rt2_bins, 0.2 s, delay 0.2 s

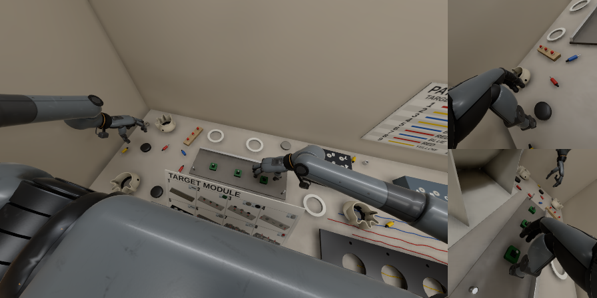R 420 -82 60, 1 0 -100, -3 100 0, 67, tips 16 5 124, 27 89 124, 6 89 125, -13 40 66. L 422 563 117, -1 0 -100, -95 32 1, 73, tips 17 -2 124, 28 -91 125, 6 -91 125, -13 -40 66. Base. Head 17 57. Camera 117 21 692, 52 16 -84, 29 -96 0

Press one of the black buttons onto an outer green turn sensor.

0 151 119 135 127 129 111 69 128 128 128 128 128 128 128 128 128 128 128 128 128 128 128 128 128 128 63 128 128 128 128 128 128 128 128 128 128 128 128 128 128 128 128 128
